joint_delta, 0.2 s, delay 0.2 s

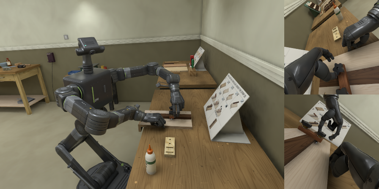R joints 88 21 -111 114 1 -71 108, 507 50 876, 48 24 -85, 82 23 53, 0, tips 21 44 80, 17 50 125, 6 44 75, -10 40 67, -23 39 60. L joints 99 43 -96 88 104 -52 -18, 559 137 936, 1 0 -100, -51 86 0, 44, tips 14 -17 124, 24 -76 125, 6 -76 125, -10 -40 66, -21 -40 59. Torso joints 249. Base. Camera 853 -821 1466, -44 82 -37, 89 45 -7

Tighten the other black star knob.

R500499500499500500500500t500500500i499504500m500500500r501500500l500500501 L501499499503498501507492t501499500i500507500m500509500r500500500l500500499 B500500500
